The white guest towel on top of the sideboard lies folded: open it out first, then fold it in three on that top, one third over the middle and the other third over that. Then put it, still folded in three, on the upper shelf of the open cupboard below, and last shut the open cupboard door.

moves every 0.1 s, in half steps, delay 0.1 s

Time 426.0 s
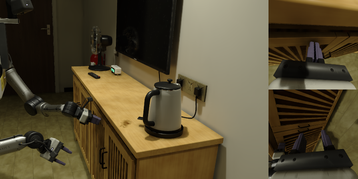C516 R431661511571564529462569439047e331626451 L458647588589542516518500402002e350642625

L500500500
hold
hold
hold
hold
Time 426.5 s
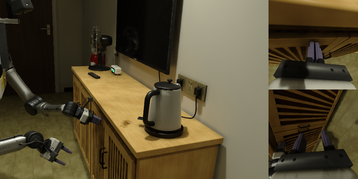C516 R431661511571564529462569439047e331626451 L459647588589542516518500402002e350642625

hold
L499500498
L484498491
L463498482500500500540e483514507
L438496473500500500540e471522507
L421492469500500500540e468524513
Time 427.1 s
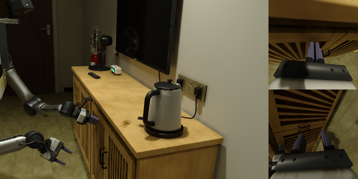C516 R431661511571564529462569439047e331626451 L453646585589542516517500402002e348643625

L412486464500500500540e469520514
L418482466500500500540e471518507
L450486477500500500539
L484494491
hold
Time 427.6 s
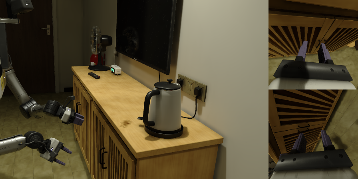C516 R430661511571564529462569439047e331626451 L435643578589542515517500401040e340648627

hold
hold
hold
hold
hold
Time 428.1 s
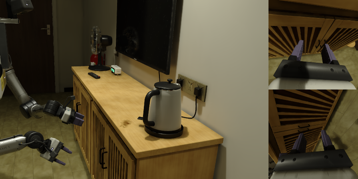C516 R431661511571564529462569439047e331626451 L436643578589542516517500402057e340648627

L500500500
hold
hold
hold
hold
hold
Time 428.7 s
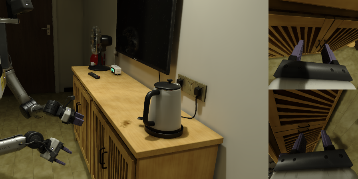C516 R431661511571564529462569439047e331626451 L436643578589542516517500402057e340648627

hold
hold
hold
hold
hold
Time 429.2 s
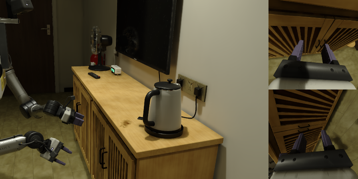C516 R431661511571564529462569439047e331626451 L436643578589542516517500402057e340648627

done
